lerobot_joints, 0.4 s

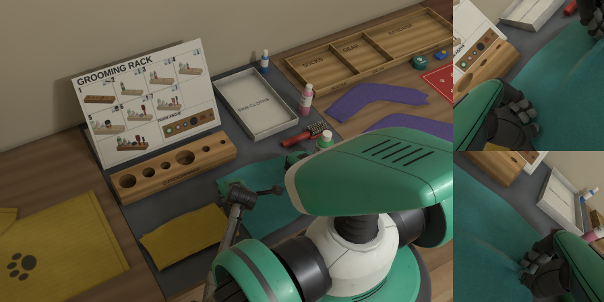R joints 13 59 -42 120 15 -62 62, 418 -238 17, 1 -2 -100, 100 -8 1, 2, tips 16 41 123, 21 58 126, 4 57 125, -13 53 122, -27 54 109. L joints 18 12 -47 103 3 -70 31, 426 -41 17, -1 -5 -100, -94 35 -1, 8, tips 15 -36 124, 21 -59 126, 4 -58 125, -13 -60 121, -28 -62 110. Torso joints 313. Base. Camera -240 456 1272, 53 -35 -77, -53 -85 3
{"right_j1.pos": 12.8, "right_j2.pos": 59.0, "right_j3.pos": -41.8, "right_j4.pos": 120.1, "right_j5.pos": 14.6, "right_j6.pos": -62.4, "right_j7.pos": 61.9, "right_grip.pos": 2, "right_thumb_x.pos": 16.4, "right_thumb_y.pos": 40.8, "right_thumb_z.pos": 122.9, "right_index_x.pos": 21.2, "right_index_y.pos": 58.4, "right_index_z.pos": 125.7, "right_middle_x.pos": 4.2, "right_middle_y.pos": 56.6, "right_middle_z.pos": 125.2, "right_ring_x.pos": -12.9, "right_ring_y.pos": 52.9, "right_ring_z.pos": 121.9, "right_little_x.pos": -27.4, "right_little_y.pos": 54.4, "right_little_z.pos": 109.3, "left_j1.pos": 17.7, "left_j2.pos": 11.9, "left_j3.pos": -46.5, "left_j4.pos": 103.3, "left_j5.pos": 3.0, "left_j6.pos": -70.1, "left_j7.pos": 30.8, "left_grip.pos": 8, "left_thumb_x.pos": 15.2, "left_thumb_y.pos": -35.8, "left_thumb_z.pos": 124.0, "left_index_x.pos": 20.6, "left_index_y.pos": -58.9, "left_index_z.pos": 125.5, "left_middle_x.pos": 4.1, "left_middle_y.pos": -58.3, "left_middle_z.pos": 125.3, "left_ring_x.pos": -12.6, "left_ring_y.pos": -59.8, "left_ring_z.pos": 121.3, "left_little_x.pos": -27.9, "left_little_y.pos": -61.7, "left_little_z.pos": 109.5, "t1.pos": 312.8, "forward.pos": 0.0, "left.pos": 0.0, "turn_left.pos": 0.0}

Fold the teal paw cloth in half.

{"right_j1.pos": 12.7, "right_j2.pos": 59.0, "right_j3.pos": -41.9, "right_j4.pos": 120.0, "right_j5.pos": 14.6, "right_j6.pos": -62.4, "right_j7.pos": 61.9, "right_grip.pos": 1, "right_thumb_x.pos": 15.2, "right_thumb_y.pos": 38.7, "right_thumb_z.pos": 124.1, "right_index_x.pos": 21.3, "right_index_y.pos": 55.0, "right_index_z.pos": 124.6, "right_middle_x.pos": 4.2, "right_middle_y.pos": 54.9, "right_middle_z.pos": 124.6, "right_ring_x.pos": -12.8, "right_ring_y.pos": 51.2, "right_ring_z.pos": 121.5, "right_little_x.pos": -27.9, "right_little_y.pos": 53.0, "right_little_z.pos": 109.2, "left_j1.pos": 18.4, "left_j2.pos": 11.7, "left_j3.pos": -47.3, "left_j4.pos": 104.0, "left_j5.pos": 2.9, "left_j6.pos": -71.3, "left_j7.pos": 31.6, "left_grip.pos": 32, "left_thumb_x.pos": 14.6, "left_thumb_y.pos": -22.4, "left_thumb_z.pos": 123.8, "left_index_x.pos": 20.7, "left_index_y.pos": -70.2, "left_index_z.pos": 125.2, "left_middle_x.pos": 4.1, "left_middle_y.pos": -72.7, "left_middle_z.pos": 125.6, "left_ring_x.pos": -12.6, "left_ring_y.pos": -69.8, "left_ring_z.pos": 121.3, "left_little_x.pos": -28.0, "left_little_y.pos": -72.8, "left_little_z.pos": 109.6, "t1.pos": 312.8, "forward.pos": 0.0, "left.pos": 0.1, "turn_left.pos": 0.0}
